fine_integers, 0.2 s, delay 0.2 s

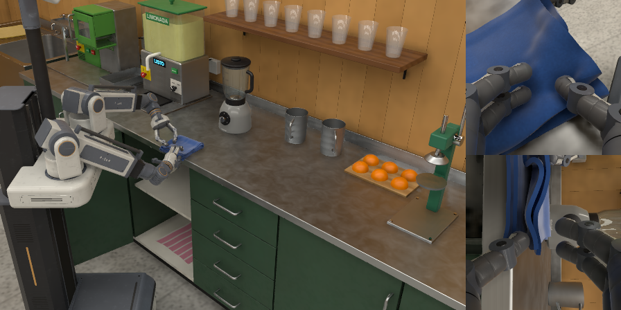R 435 241 934, 29 95 -10, 2 10 100, 22, tips 0 -21 145, 12 18 146, -12 19 146. L 382 368 929, 45 -68 -58, -89 -36 -28, 20, tips 0 19 146, 12 -18 146, -12 -18 147. Camera 628 -1809 2073, 2 87 -49, 100 -2 1
43517,24148,93386,3147,21704,19626,2242,0,-2102,14498,1151,1830,14621,-1152,1871,14593,38211,36832,92919,20184,-15871,12547,2003,0,1917,14632,1151,-1781,14649,-1151,-1812,14655

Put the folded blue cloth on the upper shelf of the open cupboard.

43485,24127,93378,3104,21733,19647,2962,0,-2406,14583,1152,2274,14673,-1151,2273,14659,38217,36800,92806,20194,-15870,12534,2372,0,2216,14632,1151,-1817,14608,-1152,-1906,14676
